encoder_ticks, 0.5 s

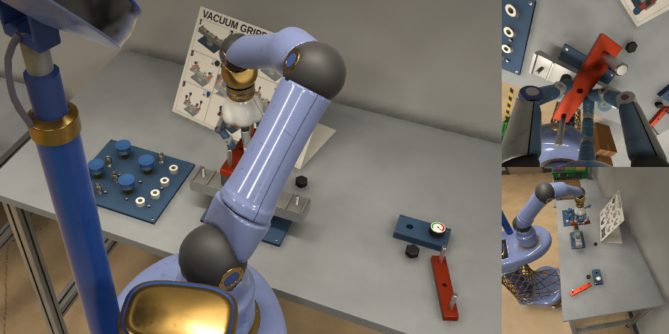R joints -133 -38 -115 109 -43 62 143, 483 4 180, -1 -6 -100, -26 -96 6, 19, tips 0 -30 146, 5 10 141, -7 10 141. Torso joints 572. Base. Camera -602 -137 1145, 73 9 -68, 13 -99 1
531,1620,743,3292,1564,2754,3670,19,0,-30,146,5,10,141,-7,10,141,572,0,0,2048

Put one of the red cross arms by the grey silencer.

429,1622,735,3300,1567,2750,3768,5,0,-7,137,-1,-6,133,-1,-5,133,572,0,0,2048
